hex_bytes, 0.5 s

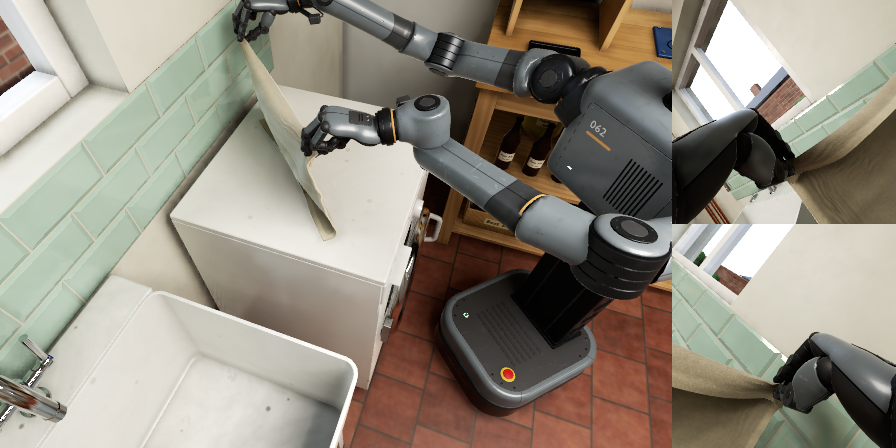R -241 546 1008, -62 78 -14, -76 -63 -16, 0, tips 16 34 123, 24 51 125, 6 50 125, -14 43 56. L -55 545 598, -66 75 1, 75 66 -1, 0, tips 16 -34 123, 24 -50 125, 6 -50 124, -14 -42 56. Camera 825, -1 80 60, 100 2 0

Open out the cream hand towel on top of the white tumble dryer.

801800800800800800FFF8008008008008008008008008008008008007FC7FE7FC800800800FFF800800800800800800800800800800800800
